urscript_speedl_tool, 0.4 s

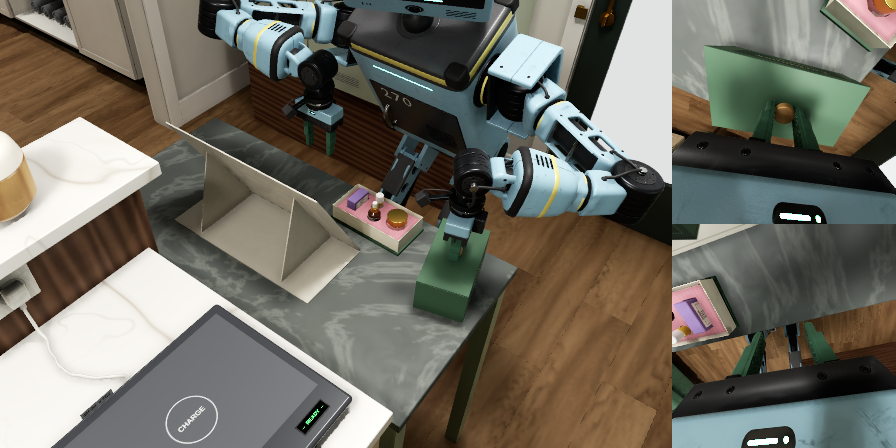R -41 905 1204, 0 100 0, -77 0 63, 55. L 249 922 863, 0 100 0, 39 0 92, 25. Base. Camera 1022, 0 70 71, 100 0 0

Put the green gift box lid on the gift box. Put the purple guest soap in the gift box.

speedl(in_tool([-0.010, 0.034, -0.001, 0.01, 0.00, 0.00]), a=5) # right
rq_move(127) # right
speedl(in_tool([0.000, 0.000, 0.000, 0.00, 0.00, 0.00]), a=5) # left
rq_move(232) # left
set_base([0.000, 0.000, 0.000])
